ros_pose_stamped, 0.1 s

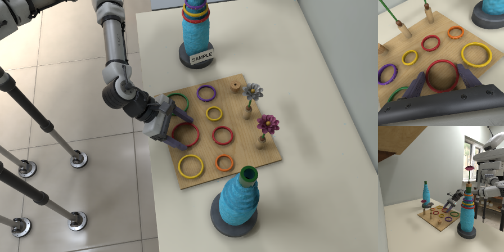R 707 -177 25, 67 -24 -70, -34 -94 0, 79. Camera 682 -585 817, 4 47 -88, 99 -14 -3
pose: {position: {x: 0.7066, y: -0.1771, z: 0.0245}, orientation: {x: 0.909, y: -0.160, z: 0.380, w: 0.067}}
gripper: {position: 0.0789}

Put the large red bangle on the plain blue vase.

pose: {position: {x: 0.7066, y: -0.1772, z: 0.0235}, orientation: {x: 0.909, y: -0.160, z: 0.379, w: 0.067}}
gripper: {position: 0.0765}
